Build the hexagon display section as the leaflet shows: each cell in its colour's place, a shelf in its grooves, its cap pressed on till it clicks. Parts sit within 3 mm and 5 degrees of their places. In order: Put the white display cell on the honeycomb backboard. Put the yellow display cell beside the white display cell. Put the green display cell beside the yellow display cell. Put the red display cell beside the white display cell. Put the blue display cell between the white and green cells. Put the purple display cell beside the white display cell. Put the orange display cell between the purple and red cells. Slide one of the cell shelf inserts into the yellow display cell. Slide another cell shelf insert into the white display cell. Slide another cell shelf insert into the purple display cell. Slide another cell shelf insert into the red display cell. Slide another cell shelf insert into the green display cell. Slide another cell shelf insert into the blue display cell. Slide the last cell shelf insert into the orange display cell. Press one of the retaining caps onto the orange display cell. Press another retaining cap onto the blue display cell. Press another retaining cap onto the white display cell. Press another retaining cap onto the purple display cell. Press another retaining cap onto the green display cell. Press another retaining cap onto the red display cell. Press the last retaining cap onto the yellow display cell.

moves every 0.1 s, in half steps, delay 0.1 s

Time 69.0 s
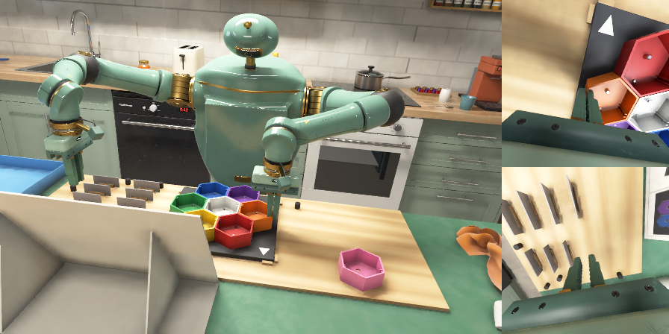C525 R399606443500600500487500401014e380549513 L523622440500600500401499512002e589552465

L500502500500500500516
hold
hold
L500498502
L500496502
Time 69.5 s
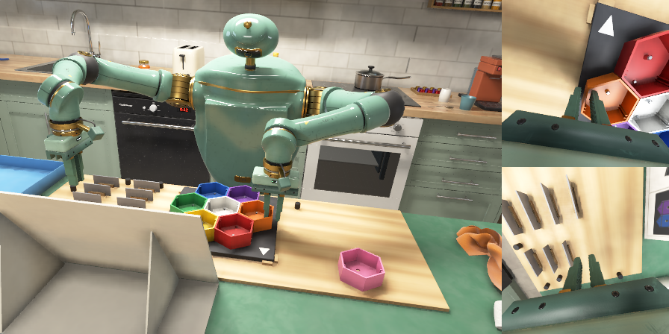C525 R399606443500600500487500401014e380549513 L522622440500600501401500512018e588552465

L500490502
L500480502
L500470502
L504464500
L516456498
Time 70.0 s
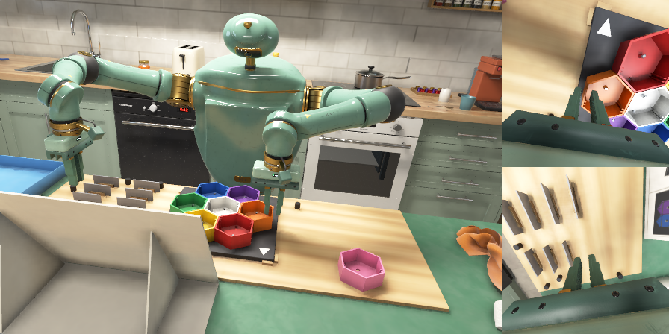C525 R399606443500600500487500401014e380549513 L523617440500600501401499512018e589550466

R502496502 L532448498
R513486504 L560450497
R525478509 L586456493
R544482517 L601466489
R561492523 L606476491
